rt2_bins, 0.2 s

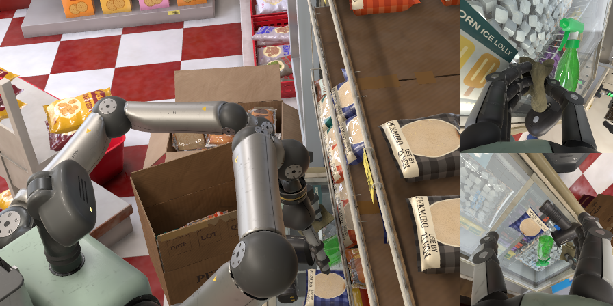R 411 -261 995, 0 0 -100, 0 100 0, 126, tips 0 -75 145, 23 74 147, 0 74 147, -23 74 147. L 619 -127 859, -1 -67 -74, -8 -74 67, 8, tips 0 15 147, 23 -16 149, 0 -11 144, -23 -20 151. Camera -379 -1018 2109, 52 60 -61, 69 -71 -11

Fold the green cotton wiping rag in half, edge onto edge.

0 128 128 128 128 128 128 0 128 128 128 128 128 128 128 128 128 128 128 128 128 131 126 127 128 128 255 128 128 128 128 128 128 128 129 128 128 131 127
